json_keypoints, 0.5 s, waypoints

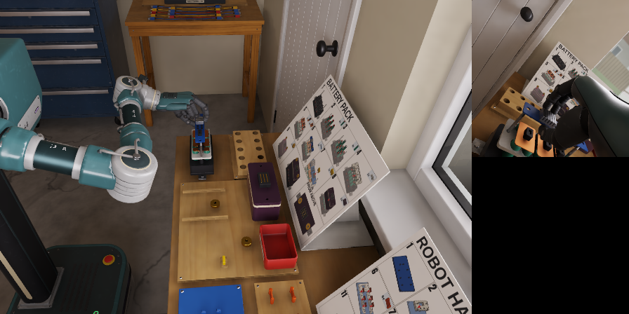R 517 160 124, 54 -1 -84, 84 3 54, 24, tips 15 27 124, 24 66 125, 6 66 125, -10 43 56, -22 42 51. Camera 563 -749 758, 6 75 -65, 100 -6 2
{"arm": {"points": [451.6, 160.4, 224.8, 498.4, 159.1, 112.1, 535.3, 160.2, 136.0], "thumb": [14.7, 27.3, 124.1], "index": [23.8, 66.1, 125.0], "middle": [5.9, 66.3, 125.1], "ring": [-10.1, 43.0, 56.1], "little": [-21.7, 41.6, 50.8]}}

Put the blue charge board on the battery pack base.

{"arm": {"points": [453.3, 160.8, 223.3, 506.1, 159.7, 114.6, 530.9, 160.4, 130.6], "thumb": [15.8, 37.3, 121.5], "index": [23.5, 61.0, 123.4], "middle": [6.3, 61.5, 123.7], "ring": [-10.3, 43.3, 56.0], "little": [-21.4, 41.5, 50.8]}}
